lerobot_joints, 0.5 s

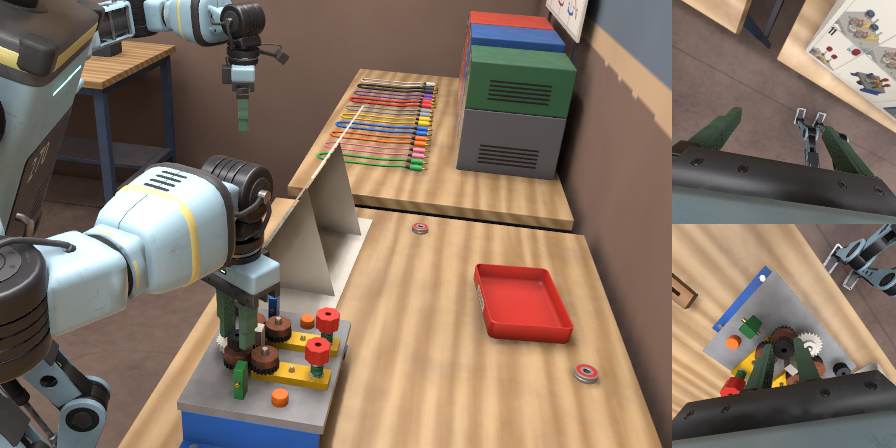R joints 93 65 -76 122 82 -91 -167, 408 -305 131, 0 0 -100, -68 73 0, 27. L joints 114 75 -86 117 -87 95 -137, 412 381 208, 0 0 -100, 0 -100 0, 110. Torso joints 445. Base. Camera 426 -1023 654, 13 89 -45, 99 -12 6
{"right_j1.pos": 93.0, "right_j2.pos": 65.4, "right_j3.pos": -75.5, "right_j4.pos": 122.2, "right_j5.pos": 81.8, "right_j6.pos": -91.5, "right_j7.pos": -167.5, "right_grip.pos": 24, "left_j1.pos": 114.2, "left_j2.pos": 75.1, "left_j3.pos": -86.2, "left_j4.pos": 117.4, "left_j5.pos": -86.7, "left_j6.pos": 95.0, "left_j7.pos": -137.4, "left_grip.pos": 100, "t1.pos": 445.5, "forward.pos": 0.0, "left.pos": 0.0, "turn_left.pos": 0.0}

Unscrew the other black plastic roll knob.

{"right_j1.pos": 93.3, "right_j2.pos": 65.1, "right_j3.pos": -75.5, "right_j4.pos": 122.1, "right_j5.pos": 81.9, "right_j6.pos": -92.2, "right_j7.pos": -167.3, "right_grip.pos": 38, "left_j1.pos": 114.2, "left_j2.pos": 75.1, "left_j3.pos": -86.2, "left_j4.pos": 117.4, "left_j5.pos": -86.7, "left_j6.pos": 95.0, "left_j7.pos": -137.4, "left_grip.pos": 100, "t1.pos": 445.5, "forward.pos": 0.1, "left.pos": -0.1, "turn_left.pos": 0.0}
